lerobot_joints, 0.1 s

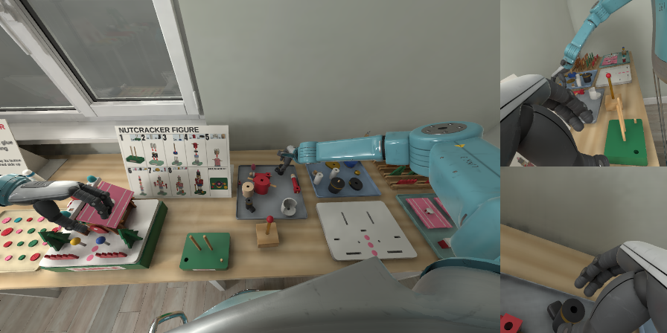R joints 77 50 -109 88 30 -41 111, 563 -305 69, 15 26 -95, 87 -49 0, 45, tips 15 17 124, 24 77 125, 6 77 125. L joints 43 60 -36 86 126 -92 -50, 375 288 247, -41 -35 -84, -27 93 -26, 42, tips 15 -18 124, 24 -75 125, 6 -75 125. Torso joints 419. Base. Head -16 48. Camera 111 -22 624, 64 -18 -74, -28 -96 0
{"right_j1.pos": 77.1, "right_j2.pos": 50.0, "right_j3.pos": -109.1, "right_j4.pos": 87.5, "right_j5.pos": 30.4, "right_j6.pos": -41.1, "right_j7.pos": 111.0, "right_grip.pos": 47, "right_thumb_x.pos": 15.1, "right_thumb_y.pos": 16.5, "right_thumb_z.pos": 124.0, "right_index_x.pos": 23.6, "right_index_y.pos": 76.9, "right_index_z.pos": 125.1, "right_middle_x.pos": 6.1, "right_middle_y.pos": 77.1, "right_middle_z.pos": 124.9, "left_j1.pos": 43.5, "left_j2.pos": 60.0, "left_j3.pos": -35.9, "left_j4.pos": 85.7, "left_j5.pos": 126.0, "left_j6.pos": -91.7, "left_j7.pos": -49.8, "left_grip.pos": 43, "left_thumb_x.pos": 15.2, "left_thumb_y.pos": -18.4, "left_thumb_z.pos": 124.0, "left_index_x.pos": 23.5, "left_index_y.pos": -74.7, "left_index_z.pos": 125.2, "left_middle_x.pos": 6.2, "left_middle_y.pos": -75.1, "left_middle_z.pos": 124.8, "t1.pos": 418.7, "forward.pos": 0.0, "left.pos": 0.0, "turn_left.pos": 0.0, "pan.pos": -16.0, "tilt.pos": 48.1}

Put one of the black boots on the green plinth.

{"right_j1.pos": 74.9, "right_j2.pos": 48.8, "right_j3.pos": -108.5, "right_j4.pos": 85.2, "right_j5.pos": 28.7, "right_j6.pos": -40.3, "right_j7.pos": 112.4, "right_grip.pos": 48, "right_thumb_x.pos": 15.2, "right_thumb_y.pos": 16.3, "right_thumb_z.pos": 124.0, "right_index_x.pos": 23.6, "right_index_y.pos": 77.0, "right_index_z.pos": 125.1, "right_middle_x.pos": 6.0, "right_middle_y.pos": 77.1, "right_middle_z.pos": 124.9, "left_j1.pos": 43.5, "left_j2.pos": 60.0, "left_j3.pos": -35.9, "left_j4.pos": 85.7, "left_j5.pos": 126.0, "left_j6.pos": -91.7, "left_j7.pos": -49.8, "left_grip.pos": 43, "left_thumb_x.pos": 15.2, "left_thumb_y.pos": -18.3, "left_thumb_z.pos": 123.9, "left_index_x.pos": 23.5, "left_index_y.pos": -75.1, "left_index_z.pos": 125.2, "left_middle_x.pos": 6.2, "left_middle_y.pos": -75.3, "left_middle_z.pos": 124.9, "t1.pos": 418.7, "forward.pos": -0.1, "left.pos": -0.2, "turn_left.pos": 0.0, "pan.pos": -15.9, "tilt.pos": 48.1}
